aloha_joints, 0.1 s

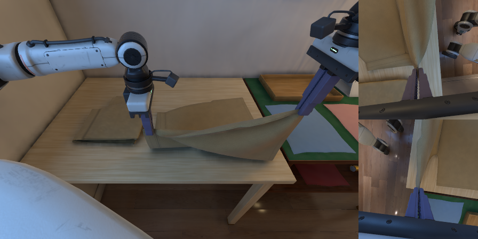R joints 113 11 -108 56 -65 92 -77, 571 -96 1054, 0 0 -100, 87 49 0, 3. L joints 92 65 -90 117 91 -91 -9, 400 291 933, 1 0 -100, -87 -49 -1, 5. Torso joints 356. Base. Head 29 45. Camera 142 39 1327, 62 34 -70, 48 -88 0
[1.604, 1.140, -1.569, 2.045, 1.593, -1.588, -0.159, 0.04, 1.969, 0.197, -1.881, 0.985, -1.126, 1.606, -1.347, 0.02, 0.356, 0.000, 0.000, 0.000, 0.498, 0.782]

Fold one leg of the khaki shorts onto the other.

[1.602, 1.101, -1.566, 2.024, 1.593, -1.589, -0.168, 0.00, 1.976, 0.233, -1.885, 1.020, -1.127, 1.607, -1.325, 0.04, 0.356, 0.000, 0.000, 0.025, 0.498, 0.782]
